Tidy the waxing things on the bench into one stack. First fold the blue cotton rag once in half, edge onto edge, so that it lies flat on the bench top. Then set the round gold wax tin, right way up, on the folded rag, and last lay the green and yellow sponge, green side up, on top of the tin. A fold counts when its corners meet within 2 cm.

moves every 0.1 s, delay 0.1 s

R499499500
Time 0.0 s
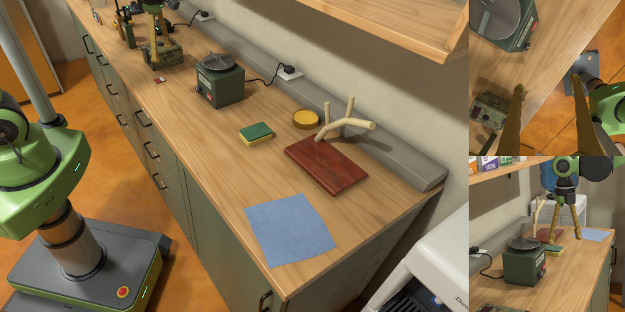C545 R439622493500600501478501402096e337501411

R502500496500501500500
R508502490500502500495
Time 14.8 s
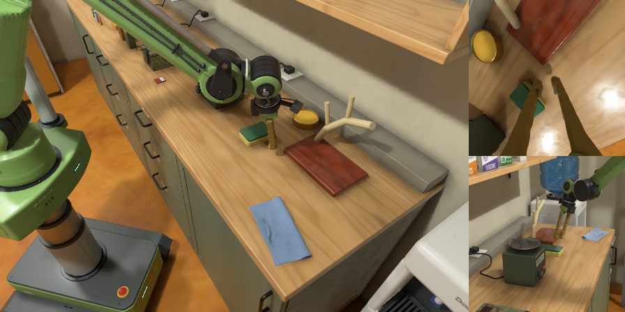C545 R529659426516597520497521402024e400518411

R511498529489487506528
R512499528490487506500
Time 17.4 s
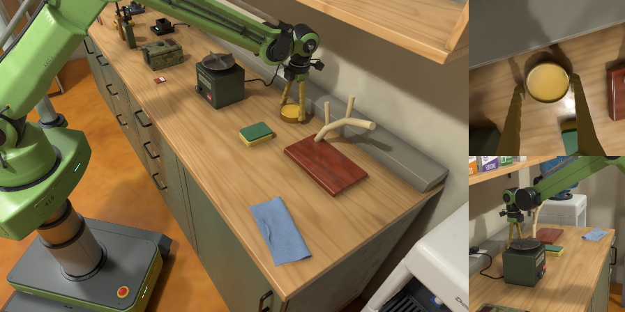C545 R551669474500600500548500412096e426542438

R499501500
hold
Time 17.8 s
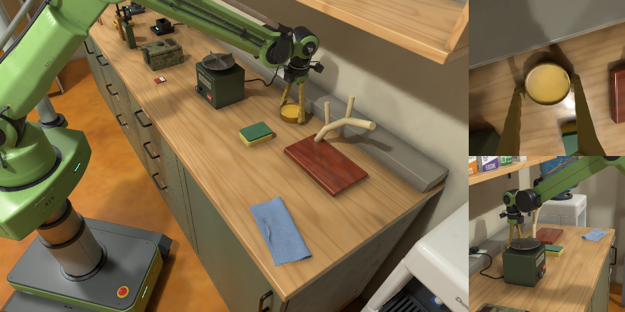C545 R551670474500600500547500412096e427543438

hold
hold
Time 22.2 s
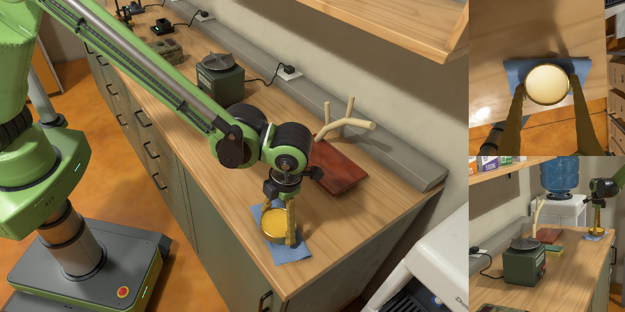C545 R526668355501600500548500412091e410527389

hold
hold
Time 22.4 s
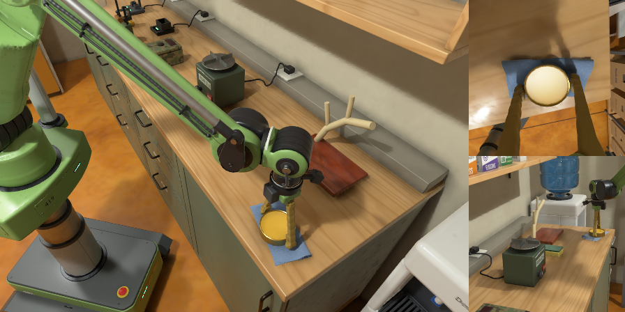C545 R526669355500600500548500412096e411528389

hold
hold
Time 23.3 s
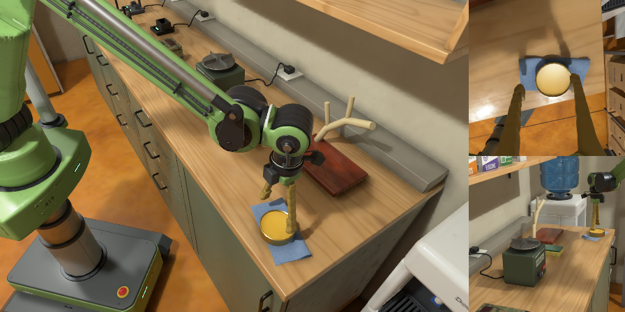C545 R526658361500600500548500412095e406523392

R494499553
R494499553
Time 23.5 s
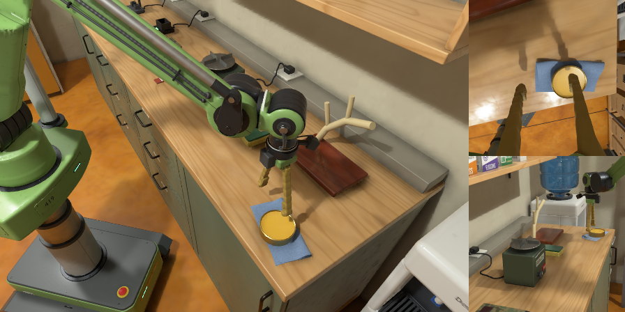C545 R525658372500600500549500413090e404521396

R494499553
R494499554500500500495
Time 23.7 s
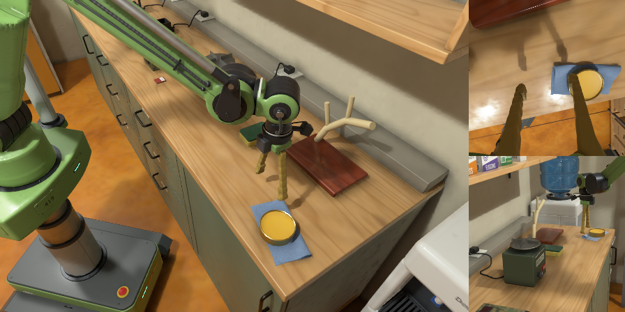C545 R523658384500600499549499413090e402520401

R493498553
R494498553501500500497
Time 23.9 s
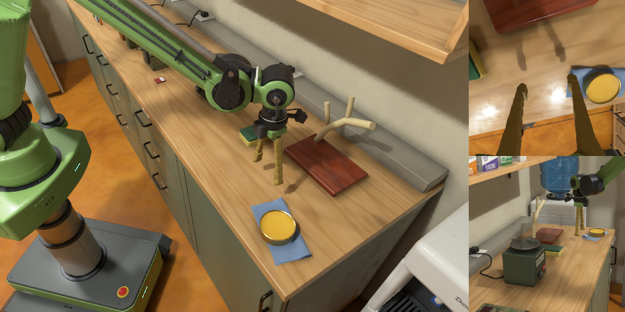C545 R522658396500600499549499413085e401519405

R494499553
R493499554501500500497
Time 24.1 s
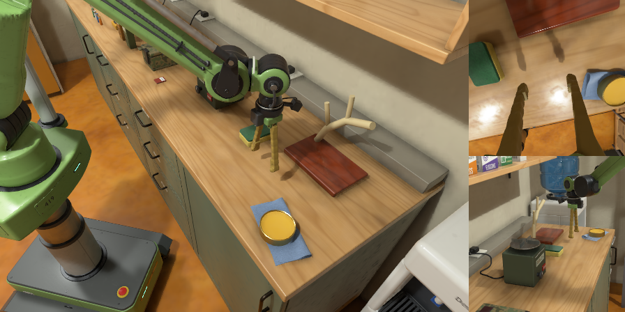C545 R521658407500600499549499413083e400518409

R493499554
R494499553
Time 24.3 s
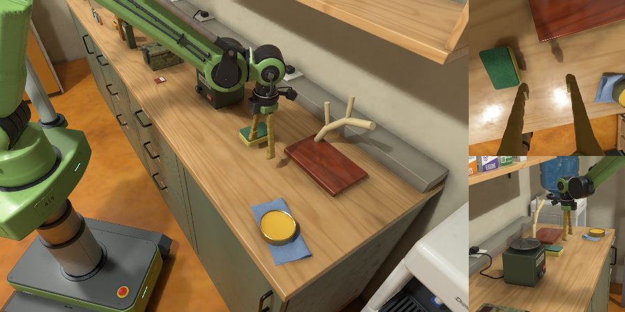C545 R519658419500600499549499413080e399517413

R495499550501499500500
R495499545501499500497
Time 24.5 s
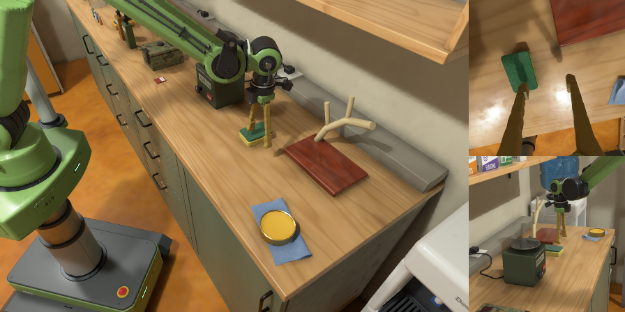C545 R518658431500600499549499413080e399517417

R495499534
R497499522
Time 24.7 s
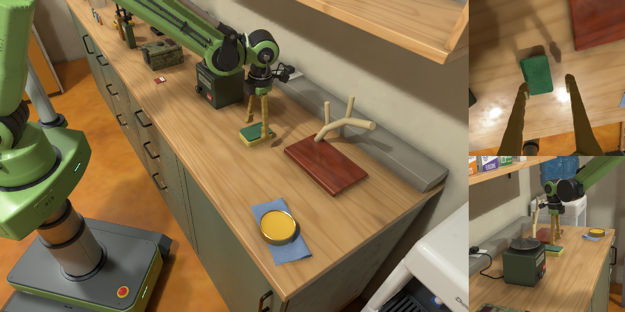C545 R517658440500600499550499413077e398517421

R498498510
hold
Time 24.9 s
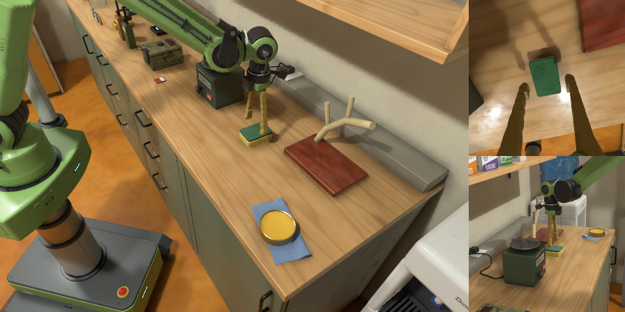C545 R517658444500600499550499413077e398518423

hold
R499499500
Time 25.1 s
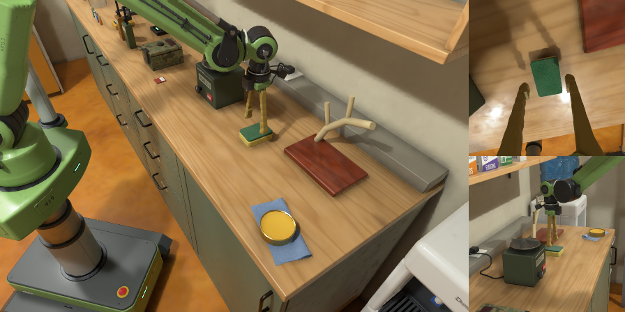C545 R517658444500600500550500413077e398518423

R499500501
R499507500
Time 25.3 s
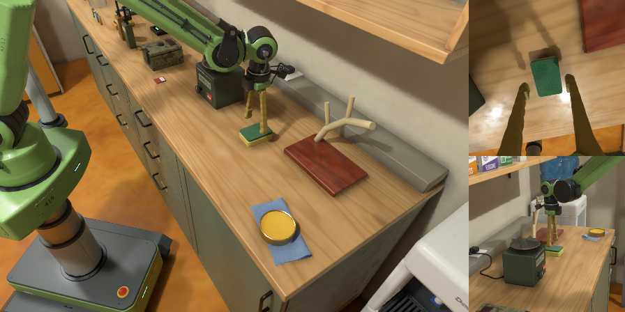C545 R517658444500600500550500413077e398518423

R500514499
R500517500500501500500
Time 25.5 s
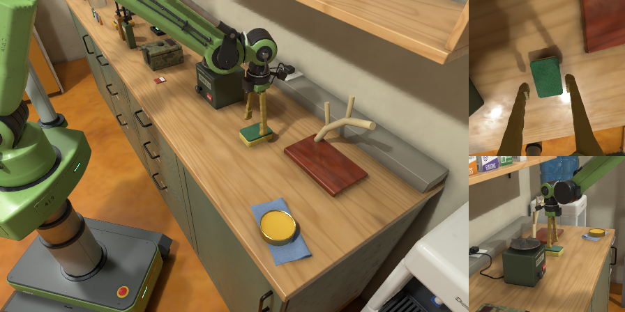C545 R517660444500600500550500413077e399518423

R499517500
R499516500
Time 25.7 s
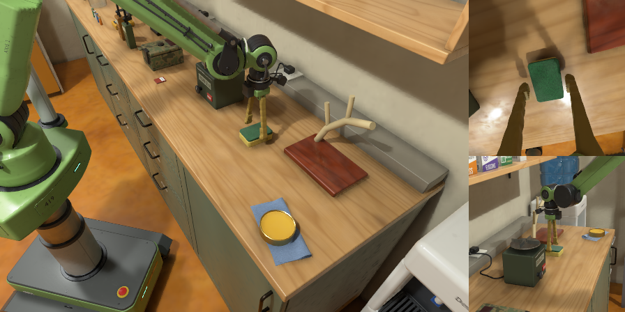C545 R517664444500600500549500413077e401519423

R500513500
R499507501
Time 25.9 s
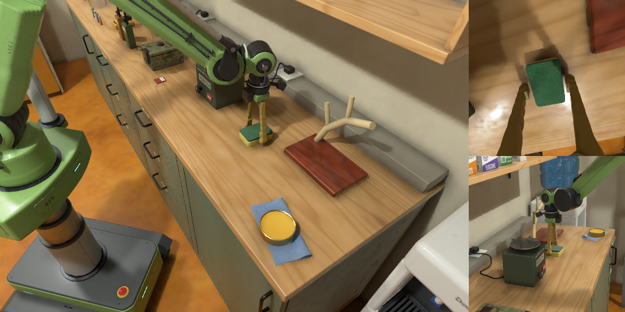C545 R517668444500600500549500413077e404521424

hold
hold
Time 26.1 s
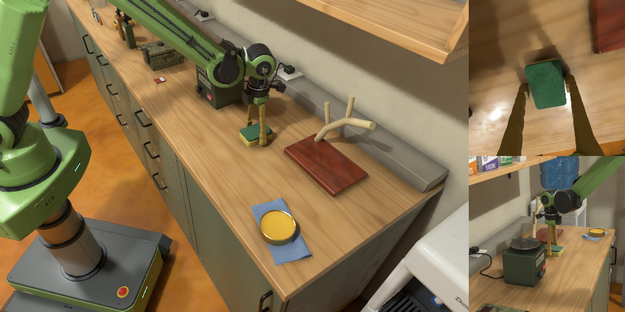C545 R517670444500600500549500413077e405522424

R499498500500500500475
hold
hold
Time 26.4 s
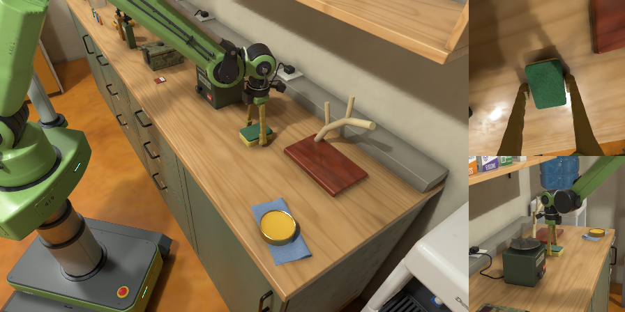C545 R517669444500600500549500413077e405522424

hold
hold
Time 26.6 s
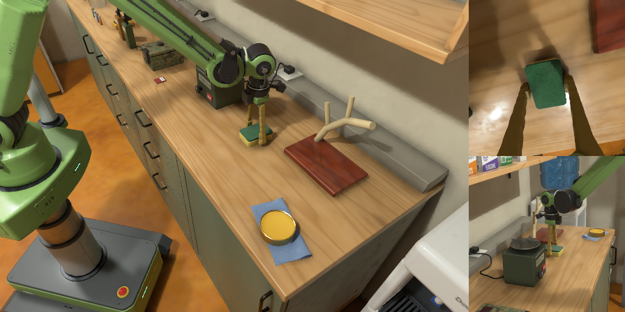C545 R517669444500600500549500413067e405522424

hold
hold
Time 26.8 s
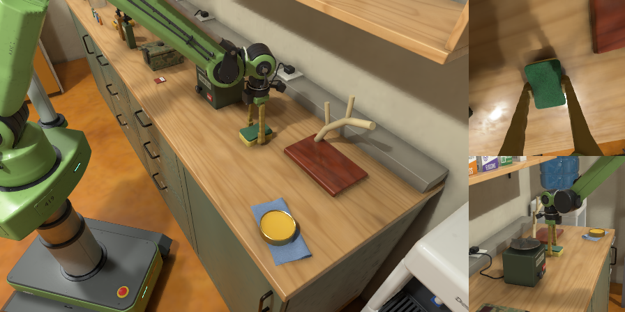C545 R517669444500600500549500413055e405522424

hold
R499498500
R499489500
